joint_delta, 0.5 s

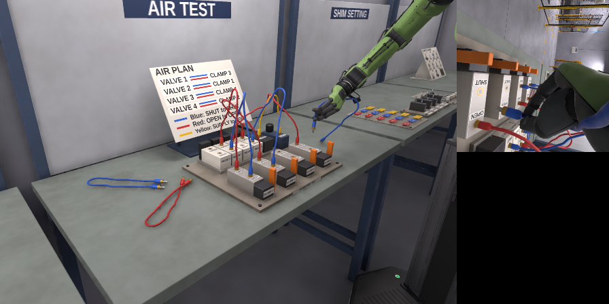R joints -43 53 115 -4 -24, 367 -334 1025, 73 -33 -60, 42 91 0, 0, tips 20 39 125, 21 57 126, 6 32 89, -10 43 110. Torso joints 923. Base. Camera 1007 653 1361, -27 -88 -39, -96 29 0

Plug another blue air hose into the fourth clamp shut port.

R500497499502498500t500506498i499492497m500501502r500498499 B500500547
